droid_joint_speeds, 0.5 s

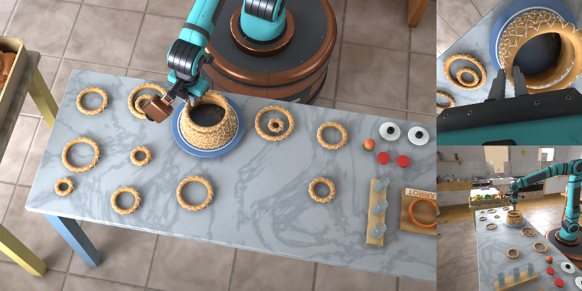R joints 5 5 104 0 71 7, 687 -60 110, 0 0 -100, 21 98 0, 16. Camera 1485 315 1620, -41 -15 -90, -33 95 -1

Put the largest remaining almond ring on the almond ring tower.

[0.00, 0.00, 0.02, 0.00, -0.02, 0.00, 0.91]
